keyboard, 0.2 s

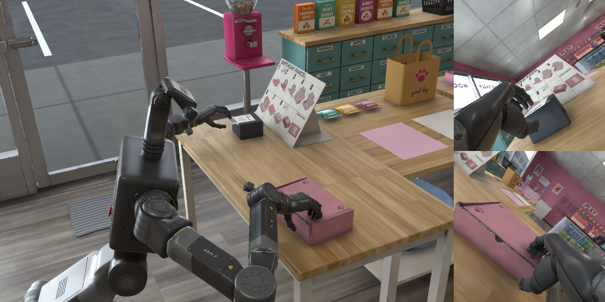R 182 899 1297, 26 95 19, 77 -32 55, 57, tips 15 11 124, 21 83 125, 4 83 125, -12 83 122, -28 85 109. L -51 898 2088, 80 54 25, -52 84 -16, 32, tips 15 -23 124, 21 -70 125, 4 -69 125, -12 -70 122, -27 -79 109. Base. Camera 1738, -2 45 89, 100 5 0

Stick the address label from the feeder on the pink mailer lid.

R> x2 middle 0 -1 0 L> d11 w3 x4 thumb 0 2 0 ring 0 1 0 little 0 4 0
